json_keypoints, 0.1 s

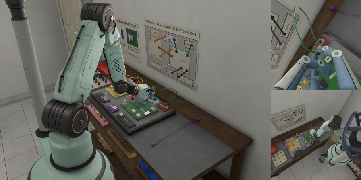R 497 180 106, 78 -5 -62, -62 -6 -78, 22, tips 0 29 101, 15 4 146, -12 3 146. Base. Camera -115 -676 758, 43 76 -49, 84 -53 -8
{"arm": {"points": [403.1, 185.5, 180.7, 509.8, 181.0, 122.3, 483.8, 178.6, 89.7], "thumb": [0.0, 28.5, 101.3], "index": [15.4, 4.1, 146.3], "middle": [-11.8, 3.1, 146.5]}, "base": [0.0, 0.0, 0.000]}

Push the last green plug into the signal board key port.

{"arm": {"points": [401.9, 184.3, 168.7, 502.6, 179.6, 102.2, 485.1, 177.7, 81.4], "index": [3.6, 2.5, 141.6], "middle": [0.3, 0.7, 140.8]}, "base": [-0.1, -0.1, 0.000]}
